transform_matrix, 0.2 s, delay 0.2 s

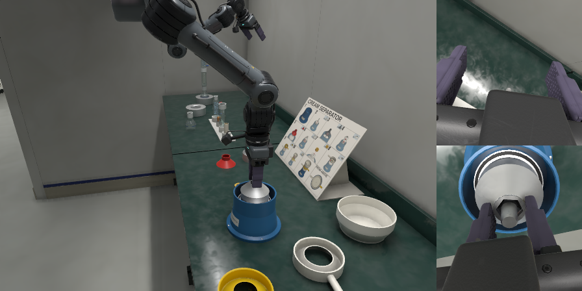R 291 -530 168, 0 0 -100, -10 -100 0, 36. L 574 334 501, 61 25 -75, 40 -92 2, 94. Base. Camera 18 -1290 642, 19 89 -41, 98 -21 -2
right matrix: 0.995 -0.098 -0.003 0.291 -0.098 -0.995 -0.003 -0.530 -0.003 0.004 -1.000 0.168; gripper: 0.036
left matrix: 0.687 0.397 0.609 0.574 0.309 -0.918 0.249 0.334 0.658 0.017 -0.753 0.501; gripper: 0.094
base: 0.000 0.000 0.000

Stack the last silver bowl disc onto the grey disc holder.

right matrix: 0.995 -0.097 -0.003 0.291 -0.097 -0.995 -0.003 -0.530 -0.003 0.004 -1.000 0.160; gripper: 0.034
